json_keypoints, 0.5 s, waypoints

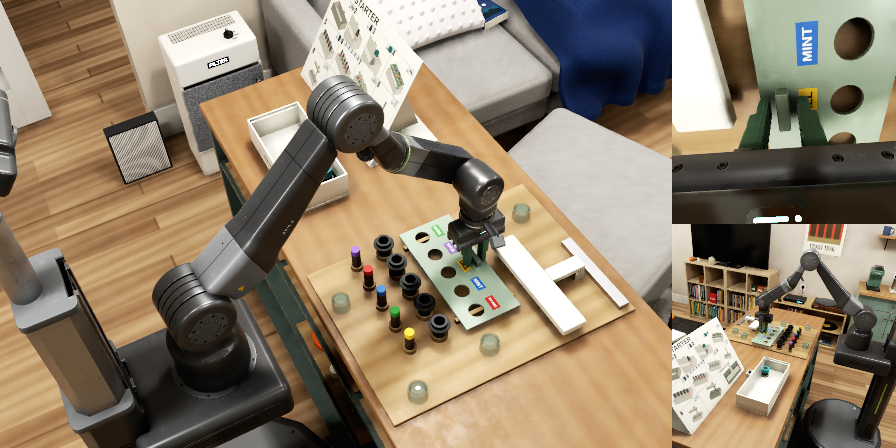R 652 2 40, 0 0 -100, -100 1 0, 25. Base. Camera 7 -916 1432, 23 62 -75, 90 -43 -8
{"arm": {"points": [652.4, 2.3, 159.6, 674.8, 1.8, 39.6, 629.3, 2.1, 39.7]}, "base": [0.0, 0.0, 0.000]}

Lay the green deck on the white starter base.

{"arm": {"points": [651.9, 3.6, 173.8, 661.8, 3.2, 53.8, 641.6, 3.3, 53.9]}, "base": [0.2, -0.2, 0.000]}
